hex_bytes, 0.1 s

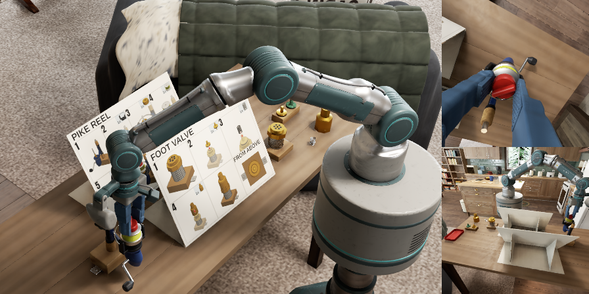R -200 1204 1064, -4 100 -7, -51 -7 -86, 34. Base. Camera 1410, 2 66 75, 100 -3 0

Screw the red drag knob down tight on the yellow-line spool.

7CE7F87FF8047C6ADCB71800800800
